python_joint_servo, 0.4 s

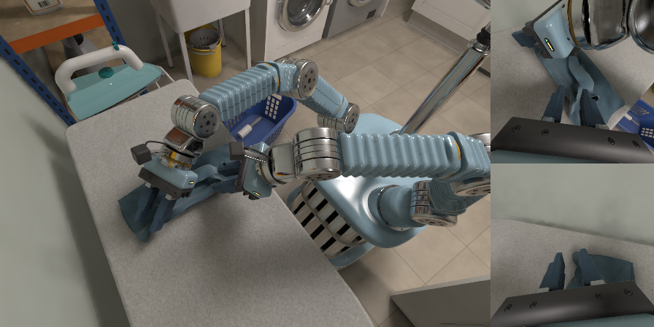R joints -14 36 3 48 -6 45 161, 756 -95 929, 76 37 -53, 45 -89 2, 30. L joints -48 27 -18 67 5 50 162, 588 -91 931, 53 -52 -67, -70 -72 2, 30. Torso joints 255. Camera 679 154 1424, -26 -44 -86, -84 54 -2
right.servo_j([-0.248, 0.629, 0.052, 0.837, -0.107, 0.782, 2.805])
right.gripper.move(0.030)
left.servo_j([-0.829, 0.480, -0.320, 1.178, 0.093, 0.877, 2.829])
left.gripper.move(0.030)
torso.move(0.255)

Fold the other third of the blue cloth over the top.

right.servo_j([-0.151, 0.522, 0.143, 0.922, -0.065, 0.876, 2.523])
right.gripper.move(0.034)
left.servo_j([-0.845, 0.381, -0.306, 1.253, 0.087, 0.908, 2.783])
left.gripper.move(0.026)
